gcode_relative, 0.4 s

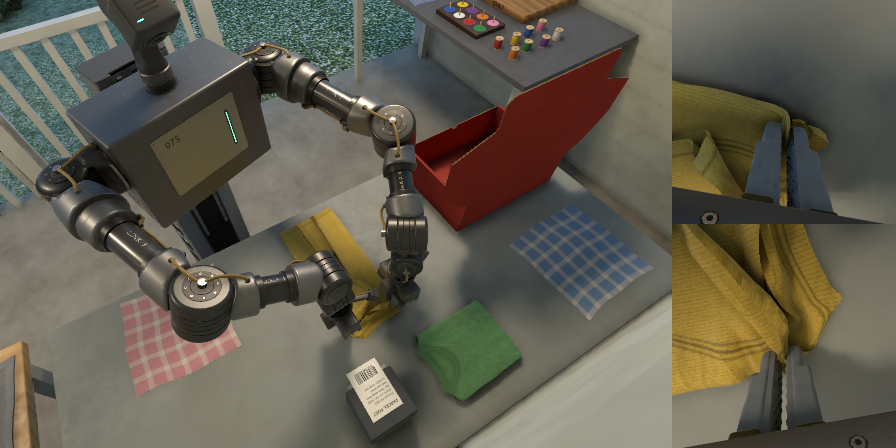R 562 -21 810, 5 9 -99, 95 -32 2, 6. L 610 114 810, -2 -11 -99, 95 -31 1, 7. Base. Camera 818 -278 1777, -41 41 -82, 75 66 -5

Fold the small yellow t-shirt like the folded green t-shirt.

T1 G91 G1 X-20.4 Y6.2 Z45.4 A-1.0 B-2.8 C0.2 S1.0
T2 G91 G1 X-20.5 Y6.5 Z45.6 A-0.5 B-2.9 C0.1 S7.4
